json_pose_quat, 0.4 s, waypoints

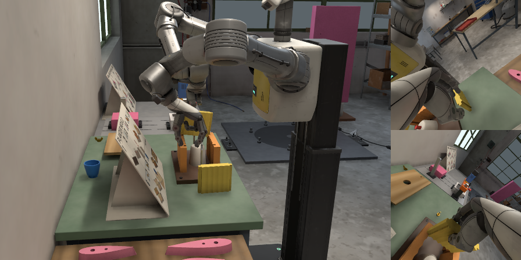R 374 -77 1006, -5 1 -100, -2 -100 0, 18, tips 16 32 134, 27 66 136, 7 66 135, -11 46 60. L 425 239 1001, 0 0 -100, 100 -3 0, 35, tips 14 -25 134, 26 -76 136, 7 -76 135, -11 -43 71. Base. Camera 564 1466 1448, -12 -94 -31, -99 12 1
{"right": {"position": [0.374, -0.077, 1.006], "rotation": [0.002, -1.000, 0.011, 0.025], "gripper": 0.018, "thumb": [0.016, 0.032, 0.134], "index": [0.027, 0.066, 0.136], "middle": [0.007, 0.066, 0.135], "ring": [-0.011, 0.046, 0.060]}, "left": {"position": [0.425, 0.239, 1.001], "rotation": [0.002, 0.716, 0.698, 0.000], "gripper": 0.035, "thumb": [0.014, -0.025, 0.134], "index": [0.026, -0.076, 0.136], "middle": [0.007, -0.076, 0.135], "ring": [-0.011, -0.043, 0.071]}, "base": [0.000, 0.000, 0.000]}

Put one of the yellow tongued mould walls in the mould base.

{"right": {"position": [0.375, -0.077, 0.996], "rotation": [0.003, -0.998, 0.011, 0.064], "gripper": 0.003, "thumb": [0.018, 0.063, 0.122], "index": [0.024, 0.050, 0.130], "middle": [0.006, 0.052, 0.128]}, "left": {"position": [0.425, 0.239, 1.002], "gripper": 0.034}}
